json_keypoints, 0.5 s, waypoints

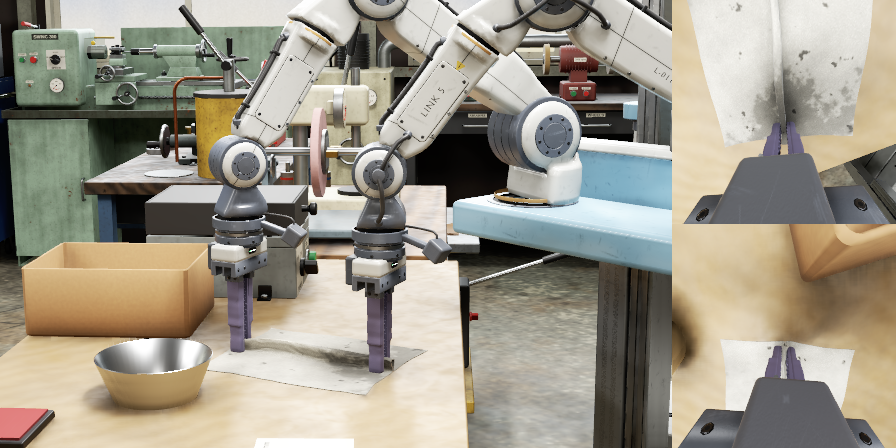R 704 -327 13, 1 -1 -100, -92 -40 -1, 7. L 622 -139 13, 1 0 -100, -92 -40 0, 8. Camera 1524 875 451, -62 -76 -19, -77 64 -1
{"right": {"points": [703.3, -325.6, 133.4, 716.7, -321.2, 13.5, 692.2, -331.8, 13.3]}, "left": {"points": [621.0, -138.5, 133.3, 608.7, -144.3, 13.3, 634.6, -133.0, 13.4]}}

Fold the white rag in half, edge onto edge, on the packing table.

{"right": {"points": [707.9, -319.9, 137.2, 719.6, -315.7, 17.2, 696.4, -325.7, 17.3]}, "left": {"points": [624.9, -132.0, 136.2, 614.1, -136.2, 16.2, 635.4, -126.9, 16.2]}}
